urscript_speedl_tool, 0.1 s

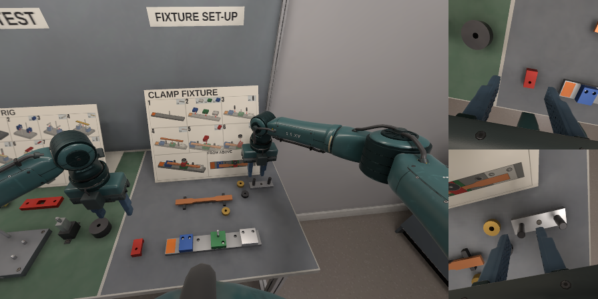R 116 510 475, 0 100 -1, 100 0 9, 34. L -283 439 273, 0 100 0, 99 0 11, 60. Base. Head -6 40. Camera 583, 0 64 77, 100 0 0

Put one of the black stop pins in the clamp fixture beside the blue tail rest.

speedl(in_tool([-0.024, -0.022, 0.080, -0.07, -0.02, 0.00]), a=5) # right
rq_move(190) # right
speedl(in_tool([0.000, 0.000, 0.000, 0.00, 0.00, 0.00]), a=5) # left
rq_move(117) # left
set_base([0.000, 0.000, 0.00])
set_head([0.00, 0.00])
